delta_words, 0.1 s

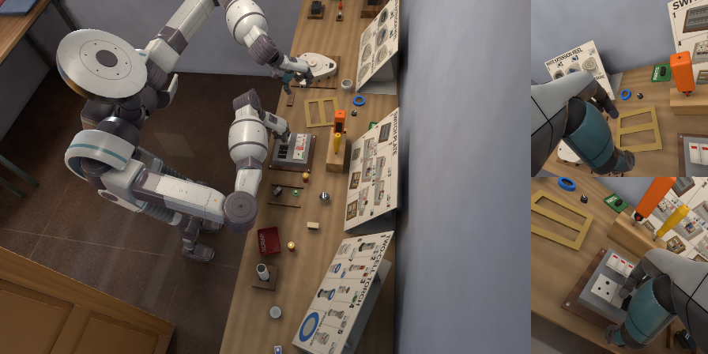R -113 1248 942, -13 99 3, 97 13 -20, 33, tips 21 21 153, 22 94 154, 9 54 93. L 0 1080 1067, 0 100 0, -94 0 -35, 41, tips 21 -16 153, 21 -101 154, 9 -54 92. Base. Camera 1335, -11 85 51, 99 13 0

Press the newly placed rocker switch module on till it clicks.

R down 16 near 1 tipleft 1 close 1t500500500i500501500m500500500 L right 1 down 1 tipaway 0 open 1t500500500i500499500m500500500 B500500500
